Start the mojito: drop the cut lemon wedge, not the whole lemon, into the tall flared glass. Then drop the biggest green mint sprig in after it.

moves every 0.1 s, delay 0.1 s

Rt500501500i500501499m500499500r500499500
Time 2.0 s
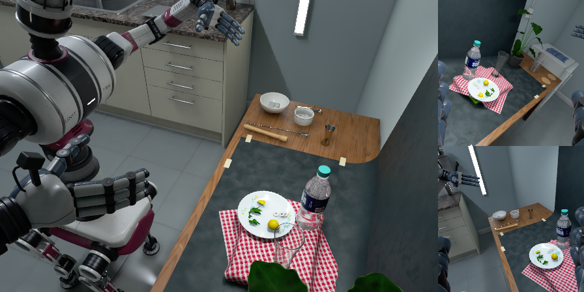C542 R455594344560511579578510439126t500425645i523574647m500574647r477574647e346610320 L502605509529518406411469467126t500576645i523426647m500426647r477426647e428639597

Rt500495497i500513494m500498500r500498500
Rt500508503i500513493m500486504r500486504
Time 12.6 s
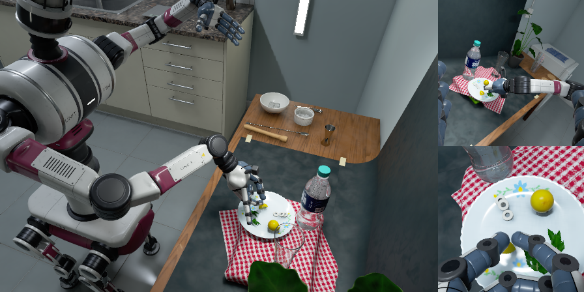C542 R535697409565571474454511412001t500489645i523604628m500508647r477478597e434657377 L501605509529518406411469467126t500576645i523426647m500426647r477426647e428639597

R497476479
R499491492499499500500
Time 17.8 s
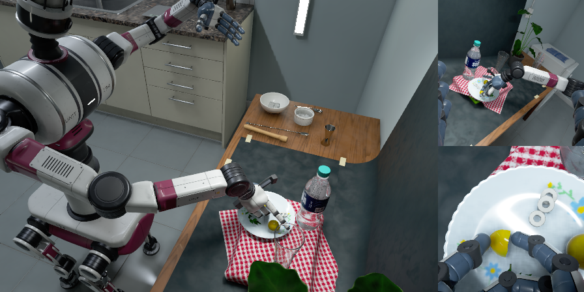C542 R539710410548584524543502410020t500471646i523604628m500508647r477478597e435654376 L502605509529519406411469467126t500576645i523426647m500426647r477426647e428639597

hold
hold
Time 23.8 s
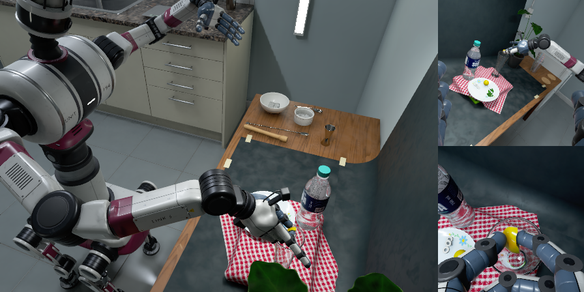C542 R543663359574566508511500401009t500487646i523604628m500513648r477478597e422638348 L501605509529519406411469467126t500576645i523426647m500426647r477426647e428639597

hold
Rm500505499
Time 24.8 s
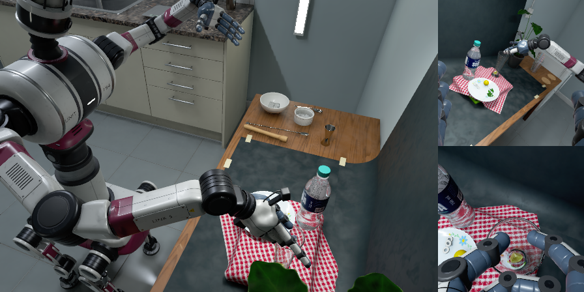C542 R543663359574566508511500401019t500490645i523604628m500526647r477478597e422638348 L502605509529519406411469467126t500576645i523426647m500426647r477426647e428639597

Rm500508500
Rm500507500
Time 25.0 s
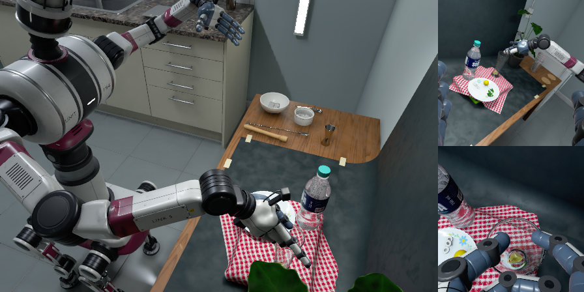C542 R543663359574566508511500401023t500490645i523604628m500531647r477478597e422638348 L502605509529519406411469467126t500576645i523426647m500426647r477426647e428639597

hold
Rm500502500
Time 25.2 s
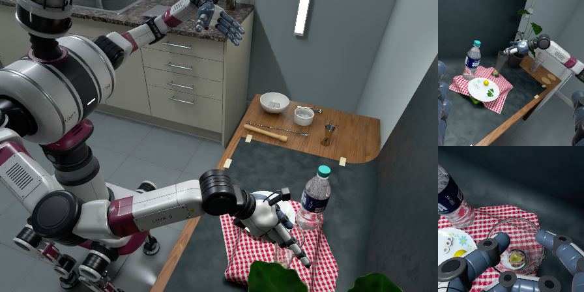C542 R543663359574566508511500401027t500490645i523604628m500535647r477478597e422638348 L502605509529519406411469467126t500576645i523426647m500426647r477426647e428639597

hold
hold
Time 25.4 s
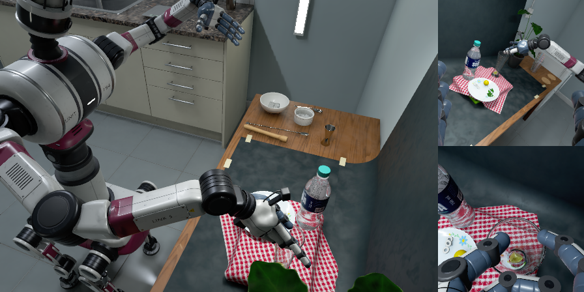C542 R543663359574566508511500401029t500490645i523604628m500536647r477478597e422638348 L502605509529519406411469467126t500576645i523426647m500426647r477426647e428639597

R499499499
hold
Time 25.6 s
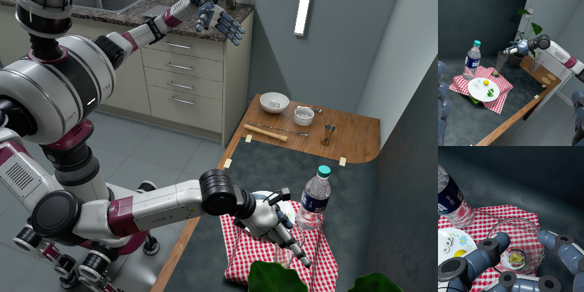C542 R543663359574566508511500401028t500490645i523604628m500536647r477478597e422638348 L502605509529519406411469467126t500576645i523426647m500426647r477426647e428639597

hold
hold
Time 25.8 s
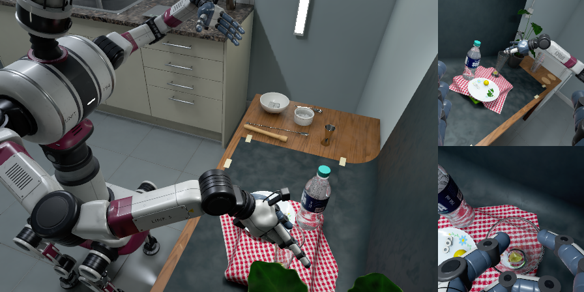C542 R543663359574566508511500401028t500490645i523604628m500536647r477478597e422638347 L501605509529519406411469467126t500576645i523426647m500426647r477426647e428639597

R496495512500501500500i500501499
R491491525500503501500
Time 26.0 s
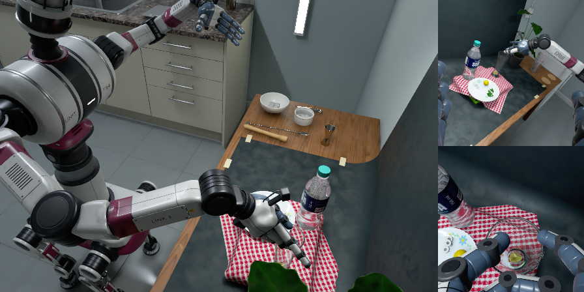C542 R543663359574567508510500401028t500490645i523604628m500536647r477478597e422638347 L502605509529519406411469467126t500576645i523426647m500426647r477426647e428639597

R486490537500504503500e500497500
R484493545499504504500e503498503
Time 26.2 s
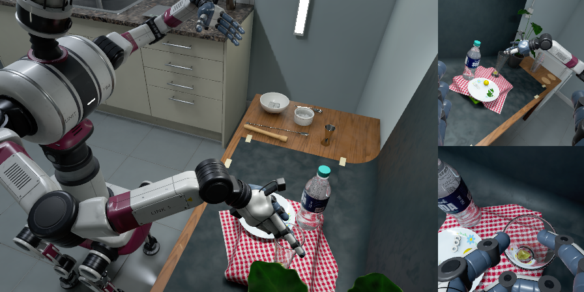C542 R540661366574567506508500400028t500490645i523604628m500536647r477478597e421637347 L501605509529518406411469467126t500576645i523426647m500426647r477426647e428639597

R483499549499504504500e506499506
R483505549499504504500e508500509
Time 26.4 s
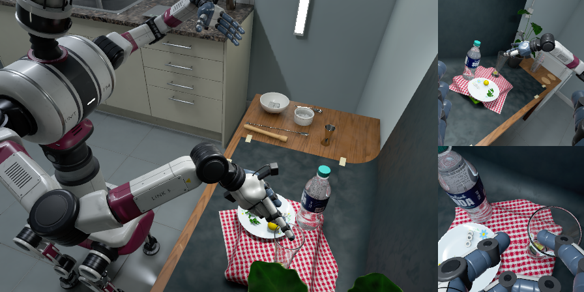C542 R537660375572569503505499400028t500490645i523604628m500536647r477478597e421637347 L502605509529519406411469467126t500576645i523426647m500426647r477426647e428639597

R483514547499504504500e509504512
R484523544499505504500
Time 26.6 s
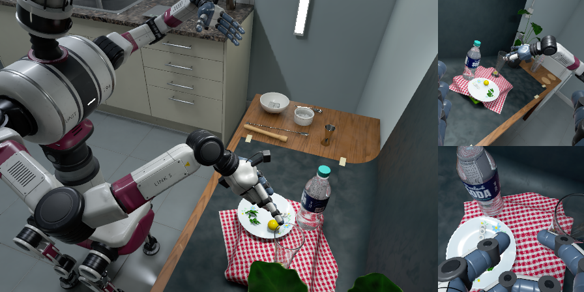C542 R533661386571571500502499400028t500490645i523604628m500536647r477478597e423637349 L502605509529519406411469467126t500576645i523426647m500426647r477426647e428639597

R486532540500505504500
R488537536500504504500
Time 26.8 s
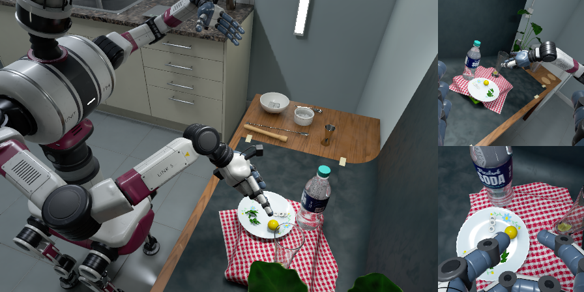C542 R530667395569573497498498400028t500490645i523604628m500536647r477478597e425639351 L501605509529519406411469467126t500576645i523426647m500426647r477426647e428639597

R489542532499504504500e508519517
R490543529499504504500e508521519
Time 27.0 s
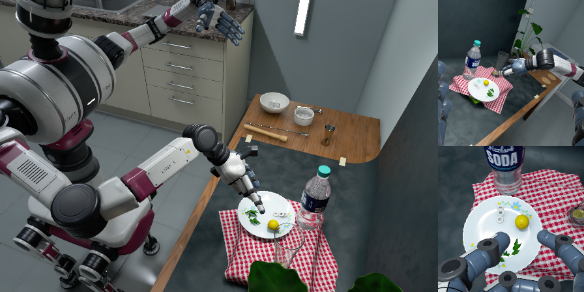C542 R527675402566575495495498400028t500490645i523604628m500536647r477478597e427641354 L502605509529519406411469467126t500576645i523426647m500426647r477426647e428639597

R492541524499504504500e506520518
R493536519499504503500e505517516
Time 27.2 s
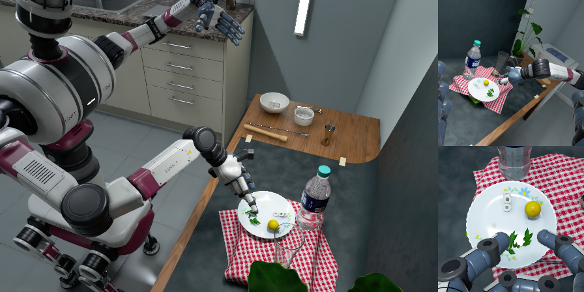C542 R525684408564576492492497400028t500490645i523604628m500536647r477478597e428646358 L502605509529519406411469467126t500576645i523426647m500426647r477426647e428639597

R495530513500503502500e503514512
R497524508500502502500e502511509
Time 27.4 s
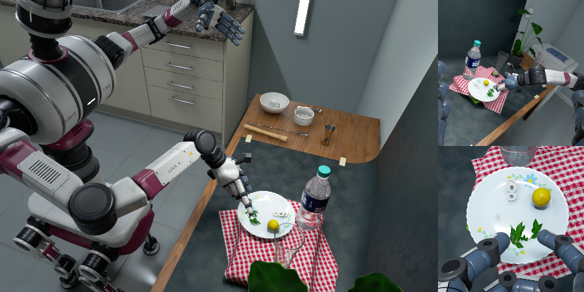C542 R524692411562578490489496401028t500490645i523604628m500536647r477478597e430650362 L502605509529519406411469467126t500576645i523426647m500426647r477426647e428639597

R499513503
hold
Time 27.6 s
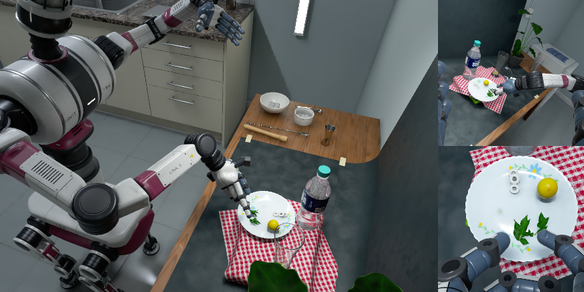C542 R523696413561578489488496401028t500490645i523604628m500536647r477478597e430652364 L502605509529519406411469467126t500576645i523426647m500426647r477426647e428639597

hold
hold
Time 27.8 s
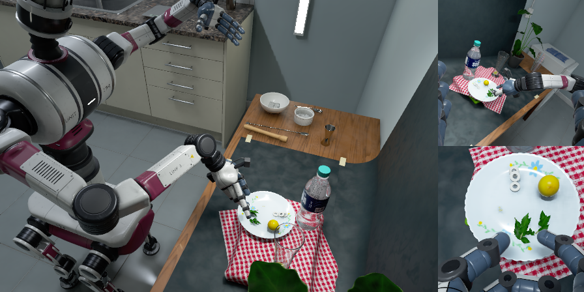C542 R523696413561578489488496401028t500490645i523604628m500536647r477478597e430653364 L502605509529519406411469467126t500576645i523426647m500426647r477426647e428639597

R508507499500501501500
R515515498500502502500
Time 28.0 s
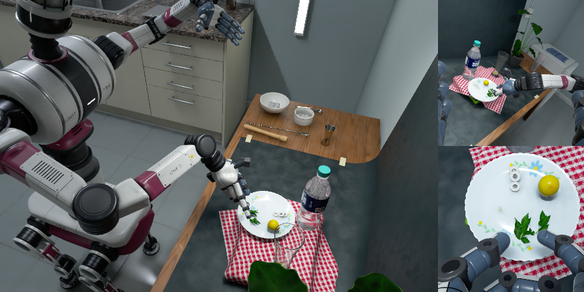C542 R524697413561578489488496401028t500490645i523604628m500536647r477478597e430653364 L501605509529519406411469467126t500576645i523426647m500426647r477426647e428639597

R516520498500502502500
R512520498500502501500
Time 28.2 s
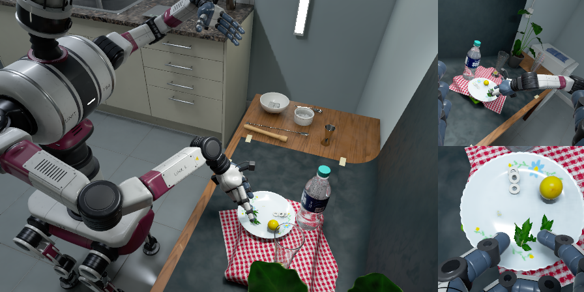C542 R527701412559580488486496401028t500490645i523604628m500536647r477478597e431653367 L502605509529519406411469467126t500576645i523426647m500426647r477426647e428639597

R507519498
R504516499
